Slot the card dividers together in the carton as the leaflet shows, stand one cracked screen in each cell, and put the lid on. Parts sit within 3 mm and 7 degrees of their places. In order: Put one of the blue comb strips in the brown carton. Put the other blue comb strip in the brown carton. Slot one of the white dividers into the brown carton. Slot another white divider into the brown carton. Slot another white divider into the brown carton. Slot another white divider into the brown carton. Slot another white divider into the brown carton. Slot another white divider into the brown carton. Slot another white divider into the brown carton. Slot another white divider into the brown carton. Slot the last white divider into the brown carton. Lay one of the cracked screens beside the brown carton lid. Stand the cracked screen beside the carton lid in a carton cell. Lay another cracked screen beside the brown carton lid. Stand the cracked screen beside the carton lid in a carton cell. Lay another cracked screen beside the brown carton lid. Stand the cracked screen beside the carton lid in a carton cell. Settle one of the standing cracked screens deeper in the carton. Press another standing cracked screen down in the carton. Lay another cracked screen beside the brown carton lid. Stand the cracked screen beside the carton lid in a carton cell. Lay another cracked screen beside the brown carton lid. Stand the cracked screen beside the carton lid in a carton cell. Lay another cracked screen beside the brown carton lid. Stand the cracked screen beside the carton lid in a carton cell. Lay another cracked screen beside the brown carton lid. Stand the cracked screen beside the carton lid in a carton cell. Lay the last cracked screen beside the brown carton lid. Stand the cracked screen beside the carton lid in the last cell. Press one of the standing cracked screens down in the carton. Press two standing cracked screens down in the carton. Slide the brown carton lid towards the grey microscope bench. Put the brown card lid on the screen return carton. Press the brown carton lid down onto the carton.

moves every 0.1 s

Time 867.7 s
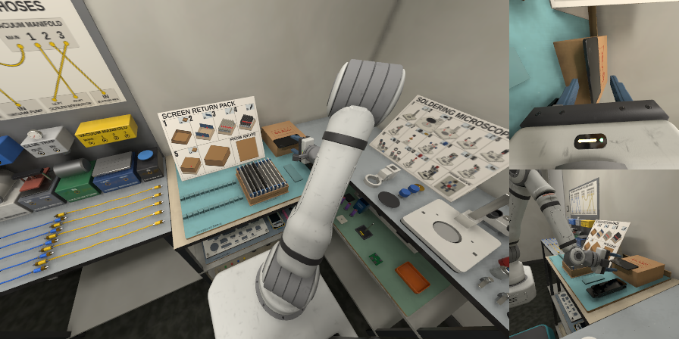C546 R546629419462531587488405529060e546531326 E477546

R500501500515500506500
R500501501512500505494
R499501502508500504500
R497501505504500502494
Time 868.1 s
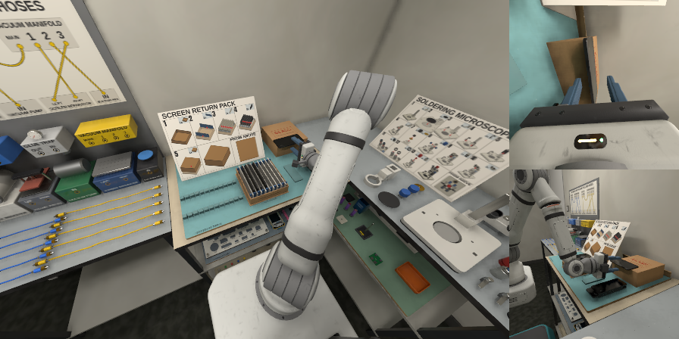C546 R546629420461513591496401512044e551537333 E477546

R496501507
R497500505501500500493
R499500502
hold
hold
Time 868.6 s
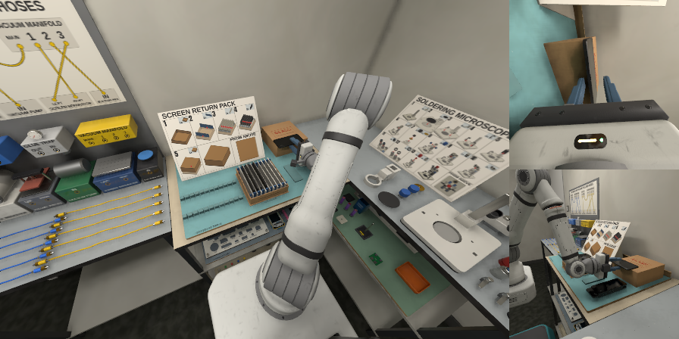C546 R545630422461511591496401511035e551538335 E477546

R500500500500500500494
hold
R500500500500500500494
hold
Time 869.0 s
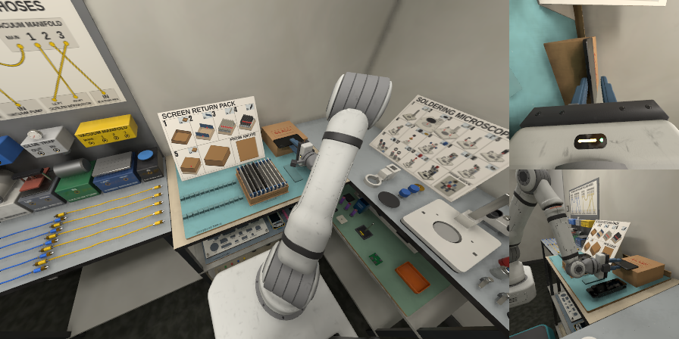C546 R545630422461511591496401511023e551538335 E477546

R500500500500500500494
hold
R500499500500500500494
hold
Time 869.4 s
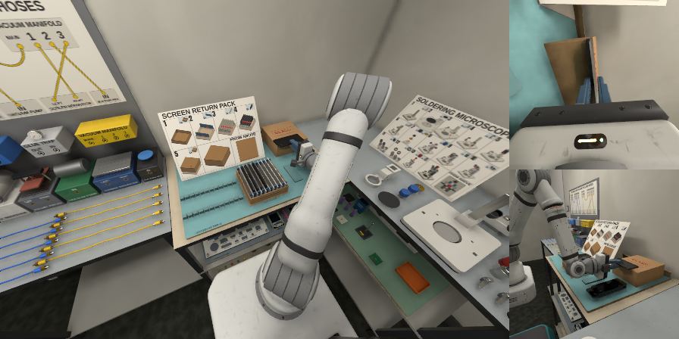C546 R545630422461511591496401511011e551538335 E477546

R500499500500500500497
R500500500
R500500500500500500497
hold
